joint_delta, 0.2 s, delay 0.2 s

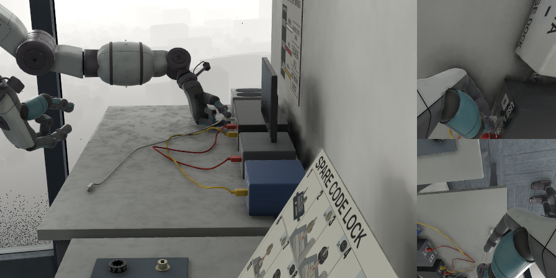R joints 0 41 16 114 84 -80 142, 545 -359 220, 61 78 -9, -19 4 -98, 12, tips 22 35 153, 23 81 155, 9 55 92. L joints 46 15 -4 48 57 -66 119, 907 251 43, 68 -72 -12, 16 0 99, 0, tips 22 -48 152, 25 -70 155, 9 -56 79. Torso joints 566. Base. Camera 808 -1551 556, 2 95 -31, 100 -3 -1

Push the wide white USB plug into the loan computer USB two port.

R501500498497500500499501t500500500i500501500m500500500 L511496498481499507493500t506477491i504527488m500500500 B500500500
